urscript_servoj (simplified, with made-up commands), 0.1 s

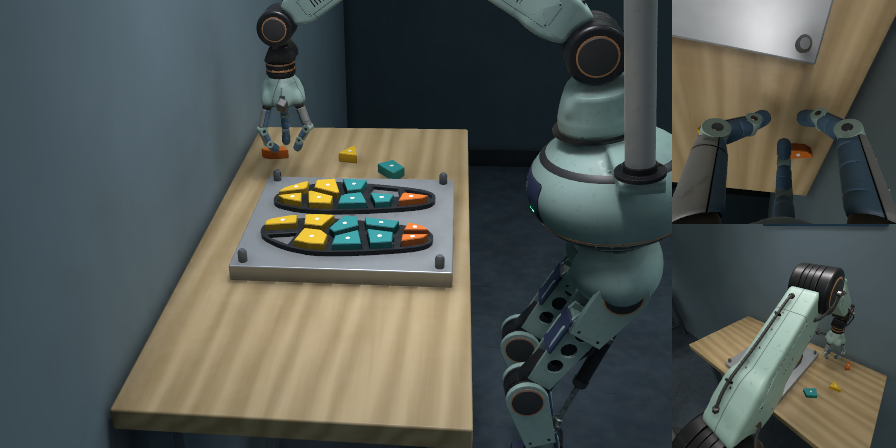R joints -1 42 76 0 55 20, 590 8 75, 0 1 -100, 94 -33 -1, 36, tips 0 -26 147, 22 13 146, -22 13 147. Torso joints 291. Base. Camera 240 1673 784, 13 -87 -47, -99 -13 -4
servoj([-0.0098, 0.7381, 1.3296, 0.0074, 0.9590, 0.3467])
rq_move(191)
set_thumb([0.000, -0.026, 0.147])
set_index([0.022, 0.013, 0.146])
set_middle([-0.022, 0.013, 0.147])
set_torso([0.291])
set_base([0.000, 0.000, 0.0000])

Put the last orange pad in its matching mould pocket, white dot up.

servoj([0.0697, 0.8088, 1.2200, 0.0061, 0.9952, -0.0598])
rq_move(190)
set_index([0.023, 0.013, 0.147])
set_middle([-0.023, 0.013, 0.147])
